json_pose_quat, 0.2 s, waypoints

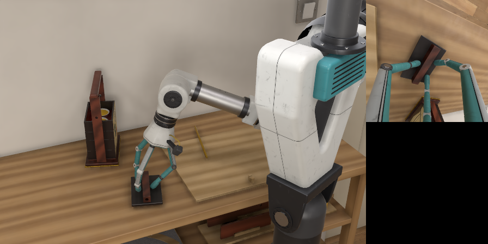R 488 7 32, 21 24 -95, 60 74 32, 42, tips 0 -27 200, 24 14 200, -24 14 200. Base. Camera -394 725 878, 61 -61 -50, -71 -70 -1
{"arm": {"position": [0.488, 0.007, 0.032], "rotation": [0.057, 0.331, 0.930, 0.150], "gripper": 0.042, "thumb": [0.000, -0.027, 0.200], "index": [0.024, 0.014, 0.200], "middle": [-0.024, 0.014, 0.200]}, "base": [0.000, 0.000, 0.000]}

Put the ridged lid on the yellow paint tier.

{"arm": {"position": [0.488, 0.007, 0.031], "gripper": 0.031, "thumb": [0.000, -0.022, 0.200], "index": [0.019, 0.011, 0.200], "middle": [-0.019, 0.011, 0.200]}}
